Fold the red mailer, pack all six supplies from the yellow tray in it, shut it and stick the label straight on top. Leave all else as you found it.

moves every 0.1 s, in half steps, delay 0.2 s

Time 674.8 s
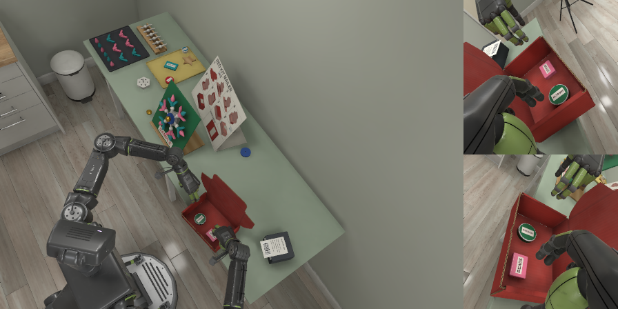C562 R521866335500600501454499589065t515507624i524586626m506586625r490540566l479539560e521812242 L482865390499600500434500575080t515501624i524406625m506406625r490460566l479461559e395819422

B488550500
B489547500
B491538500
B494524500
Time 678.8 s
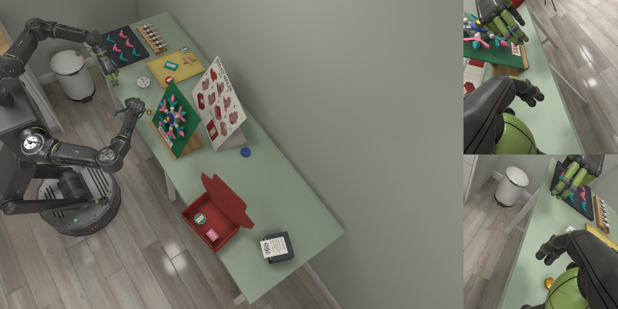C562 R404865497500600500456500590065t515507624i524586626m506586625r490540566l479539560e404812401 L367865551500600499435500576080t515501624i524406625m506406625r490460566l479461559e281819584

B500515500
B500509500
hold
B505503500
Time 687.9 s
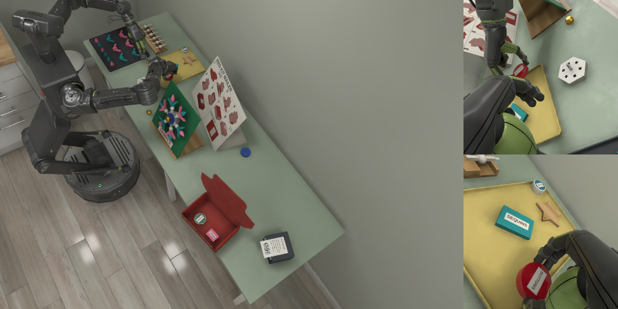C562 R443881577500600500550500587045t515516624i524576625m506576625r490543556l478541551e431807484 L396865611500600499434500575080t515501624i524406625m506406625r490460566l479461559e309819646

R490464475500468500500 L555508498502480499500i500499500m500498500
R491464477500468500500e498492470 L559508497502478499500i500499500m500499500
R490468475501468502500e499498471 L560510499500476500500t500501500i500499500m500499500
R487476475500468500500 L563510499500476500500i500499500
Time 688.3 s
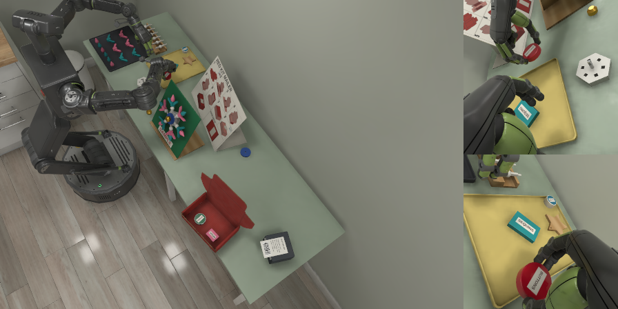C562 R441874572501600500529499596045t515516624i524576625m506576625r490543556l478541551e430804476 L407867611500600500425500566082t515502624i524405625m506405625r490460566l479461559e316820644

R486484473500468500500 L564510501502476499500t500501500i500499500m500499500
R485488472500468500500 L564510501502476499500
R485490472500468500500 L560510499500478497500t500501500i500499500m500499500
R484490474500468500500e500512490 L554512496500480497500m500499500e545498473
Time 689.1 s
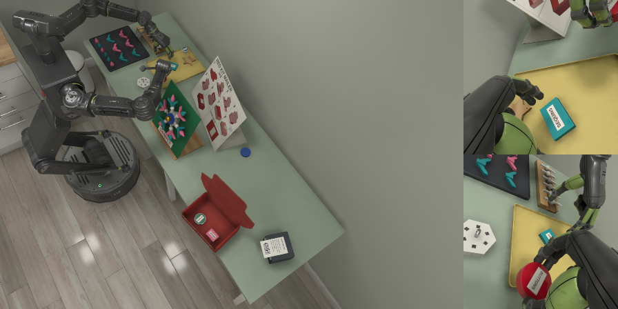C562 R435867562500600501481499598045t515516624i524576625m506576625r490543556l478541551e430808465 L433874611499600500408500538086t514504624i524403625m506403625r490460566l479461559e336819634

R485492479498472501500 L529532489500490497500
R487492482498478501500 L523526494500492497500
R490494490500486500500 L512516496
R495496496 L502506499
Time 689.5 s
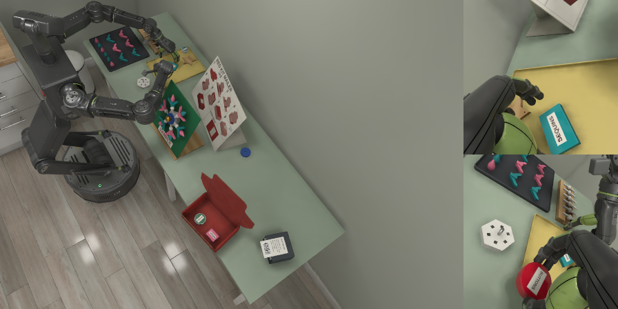C562 R433866557500600501460499592045t515516624i524576625m506576625r490543556l478541551e430811462 L441881608500600499405500531086t514504624i524403625m506403625r490460566l479461559e343823629

hold
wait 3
R497498500 L497496502
hold
hold
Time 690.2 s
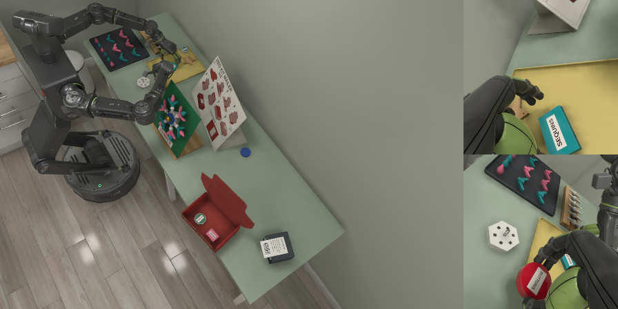C562 R432866556500600501456499590045t515516624i524576625m506576625r490543556l478541551e430812462 L442883608500600499404500530086t514504624i524403625m506403625r490460566l479461559e345824627

hold
L497506500
L497514500
L498520501
L498524501
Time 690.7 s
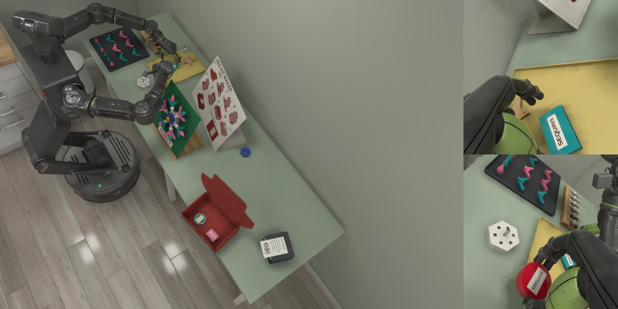C562 R432866556500600501456499590045t515516624i524576625m506576625r490543556l478541551e430812462 L442883608500600499404500530086t514504624i524403625m506403625r490460566l479461559e345825627

L497530500500502500500
L497530500
L498524501
L497516502
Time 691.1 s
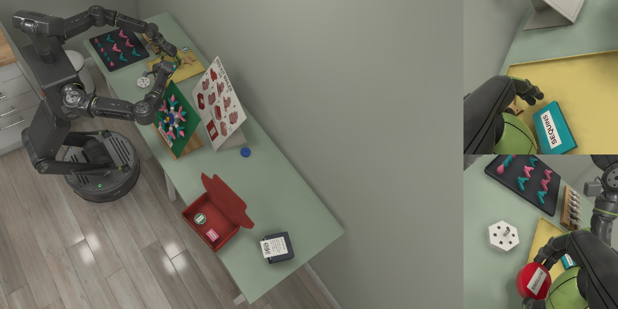C562 R432866556500600501456499590045t515516624i524576625m506576625r490543556l478541551e430812462 L442889608500600500405500530086t514504624i524403625m506403625r490460566l479461559e345828626

L497506500
hold
hold
hold
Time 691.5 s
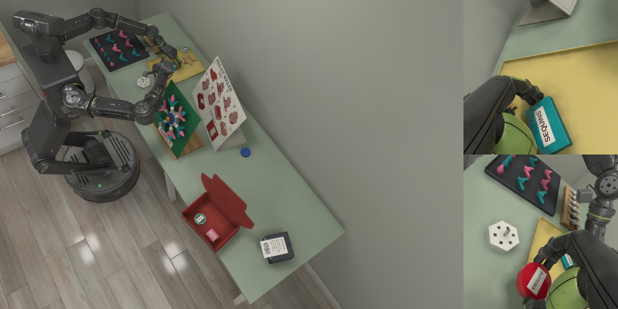C562 R432866556500600501456499590045t515516624i524576625m506576625r490543556l478541551e430812462 L442893609500600500405500531086t514504624i524403625m506403625r490460566l479461559e346831626

Lt501494500i500505500m500505500
Rt500514498
Lt500495500i500505500m500505500
Lt500495500i500505500m500505500
Lt500494500i500506500m500505500
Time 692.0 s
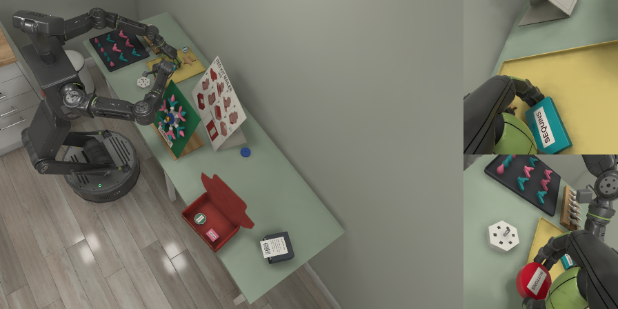C562 R432866556500600501456499590045t515516624i524576625m506576625r490543556l478541551e430812462 L442893609500600500405500531076t515498624i524407625m506407625r490460566l479461559e346831626

Lt500499500i500501500m500501500
Lt500494501i500502501m500502500r500500499
Lt500488501i499505501m500504500r500500497l500500498
Lt501483500i499508500m500507499
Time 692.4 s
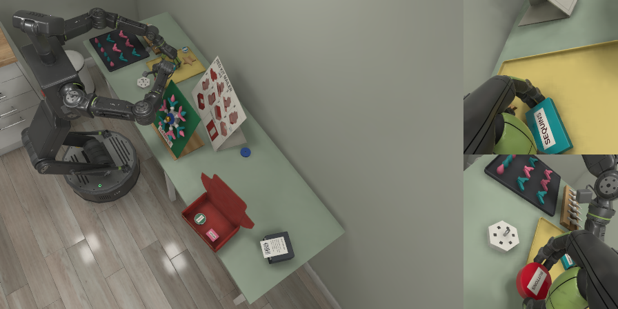C562 R432866556500600501456499590045t515516624i524576625m506576625r490543556l478541551e430812462 L442893609500600500405500531073t515497624i524410625m506410625r490460566l479461559e346831626

Lr500500497l501500497
Lr500500497
L497494500t500486500r500500497l501499498
L497486500r500500497l500500498
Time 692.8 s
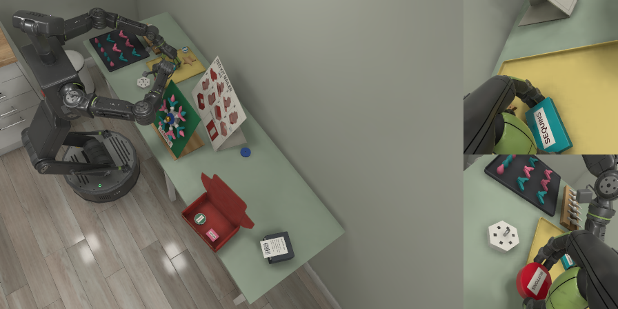C562 R432866556500600501456499590045t515516624i524576625m506576625r490543556l478541551e430812462 L442893609500600500405500531070t515495625i524410625m506410625r490460563l479461557e346831626

L496474501e501482502
L495464503r500499497l500500498
L492458503500502500500
L485458503500506500500
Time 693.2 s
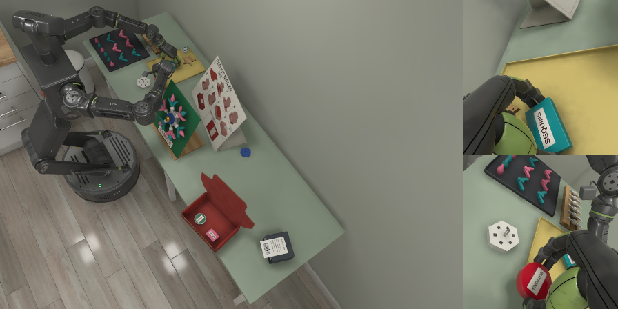C562 R432865556500600501456499590045t515516624i524576625m506576625r490543556l478541551e430812462 L442890609500600500405500531070t515495625i524410625m506410625r490460559l479461554e345829626

L473456504500510500500r500499498l500499498
L457456506500514500500
L446454507500516500500
L441454507500518500500r499499499l500499499
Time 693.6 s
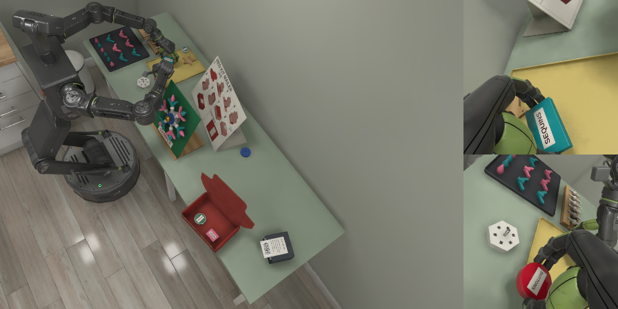C562 R432866556500600501456499590045t515516624i524576625m506576625r490543556l478541551e430812462 L438881609500600500407500536070t515495625i524410625m506410625r490458557l479459552e343825629

L440458506498520501500e458484530
L437462505498522501500e454484525
L436468504500522500500
L432478501500522500500
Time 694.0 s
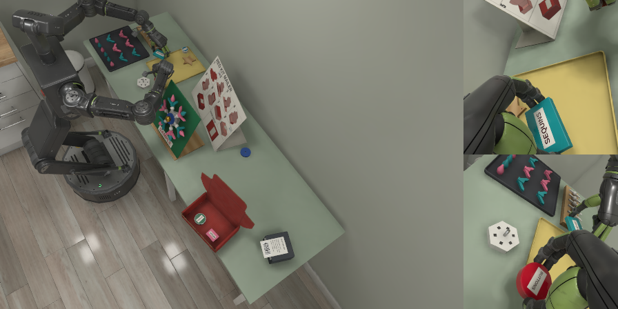C562 R432865556500600501456499590045t515516624i524576625m506576625r490543556l478541551e430812462 L426872611500600500413500548070t515495625i524411625m506410625r490457556l478458551e333821636

L431482500498522501500
L430488501500524503500
L428488502500524503500
L424488503500524500500
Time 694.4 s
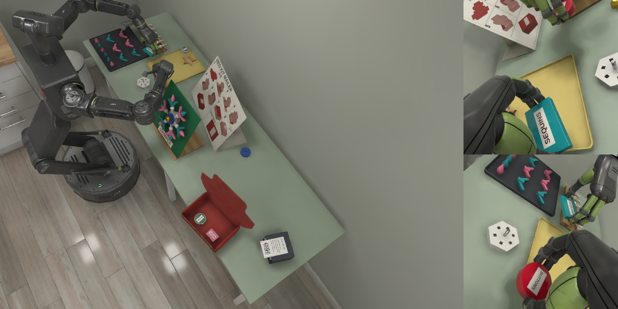C562 R432865556500600501456499590045t515516624i524576625m506576625r490543556l478541551e430812462 L412868611500600500422500562070t515495625i524411625m506410625r490457556l478458551e322819642

L431490500500522500500e450500513
L449492497498516501500e469496508
L469492498498510501500
hold
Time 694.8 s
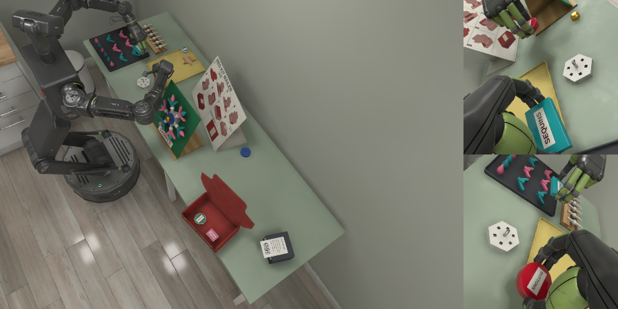C562 R432865556500600501456499590045t515516624i524576625m506576625r490543556l478541551e430812462 L397866612501600500433500575070t515495625i524411625m506410625r490457556l478458551e310820645

hold
hold
hold
hold
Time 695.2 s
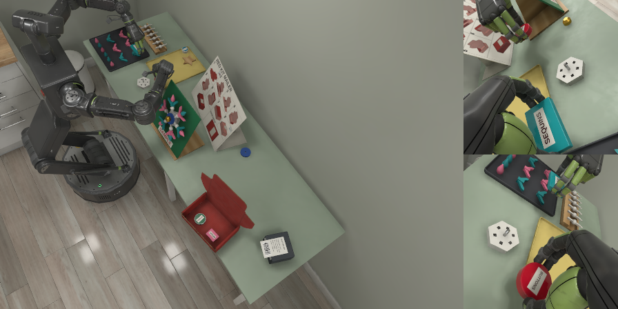C562 R432866556500600501456499590045t515516624i524576625m506576625r490543556l478541551e430812462 L394865612500600499436500577070t515495625i524411625m506410625r490457556l478458551e307820646

Rt502515498 L498498497
hold
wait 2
L499498498 B497499500
B489496500
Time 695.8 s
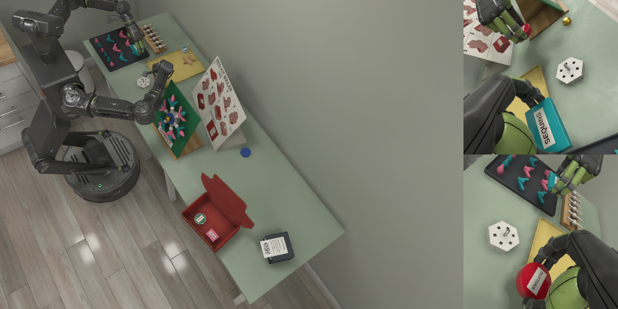C562 R432866556500600501456499590045t515516624i524576625m506576625r490543556l478541551e430812462 L394865611500600499436500577070t515495625i524411625m506410625r490457556l478458551e307820646

B477491500
B465486500
B455482501
B448479501
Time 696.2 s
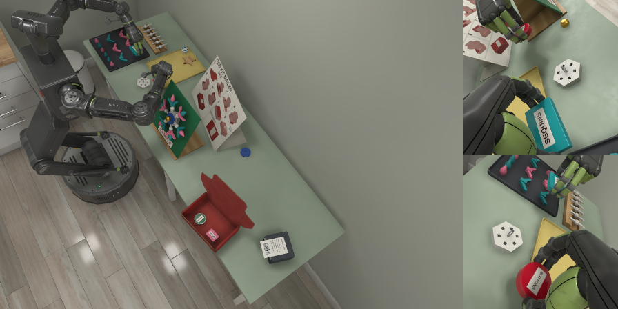C562 R430866553499600500456500590045t516516624i524576625m506576625r490543556l478541551e427812457 L392866608500600499436501577070t515495625i524411625m506410625r490457556l478458551e304820642

B443478501
B441477500
B442477500
B446478501
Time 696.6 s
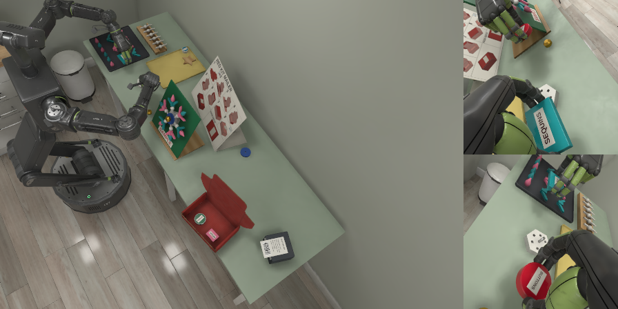C562 R416865532500600501456499590045t516516624i524576625m506576625r490543556l478541551e414812438 L378865588500600500435500576070t515495625i524411625m506410625r490457556l478458551e291820623

B452481501
B460485500
B471489500
B483493500
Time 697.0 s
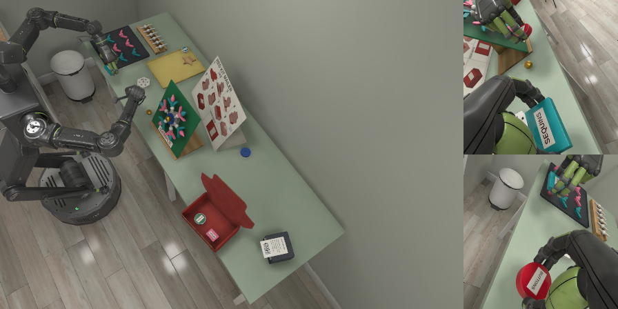C562 R401865512500600501456499590045t516516624i524576625m506576625r490543556l478541551e400812418 L363865567500600500435500576070t515495625i524411625m506410625r490457556l478458551e277820602

B494496500
B499496500
Rt500515498 B501492500
B500486500
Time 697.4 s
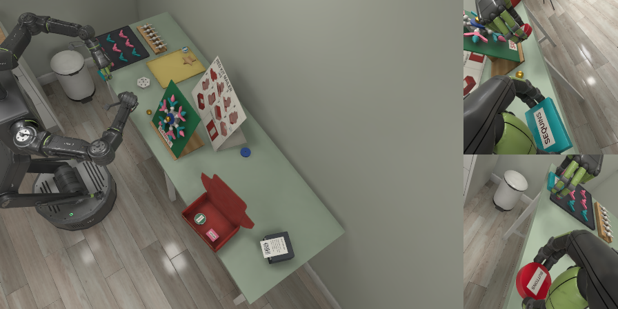C562 R396865504500600501456499590045t516516624i524576625m506576625r490543556l478541551e395812411 L358865559500600500435500576070t515495625i524411625m506410625r490457556l478458551e272820594

B500479501
B500474501
B500469500
B500464500
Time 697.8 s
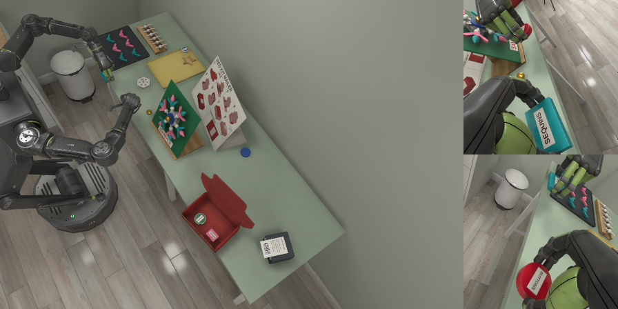C562 R399866501500600500456500590045t515516624i524576625m506576625r490543556l478541551e398812406 L361866556500600499435501576070t515495625i524411625m506410625r490457556l478458551e275820589

B500459501
B500455501
B500451501
B500447501
